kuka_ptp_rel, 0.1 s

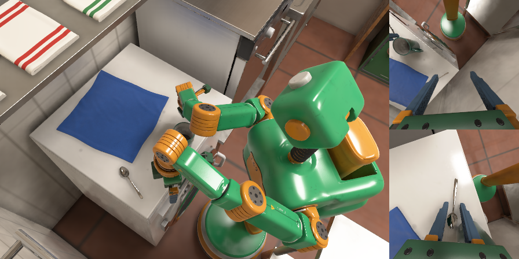R joints 117 -18 124 122 64 52 74, 233 -323 881, -21 -7 -98, -35 94 0, 28. L joints 124 -17 -91 22 115 -115 45, 381 -17 1107, 0 0 -100, 0 100 0, 80. Torso joints 769. Camera 424 212 1837, -17 -45 -88, -97 21 8

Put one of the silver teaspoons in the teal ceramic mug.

R: PTP_REL {A1 -0.85, A2 0.53, A3 0.70, A4 -0.26, A5 1.11, A6 -0.81, A7 -0.48}
L: PTP_REL {A1 0.02, A2 -0.03, A3 0.00, A4 -0.06, A5 0.00, A6 -0.02, A7 -0.02}
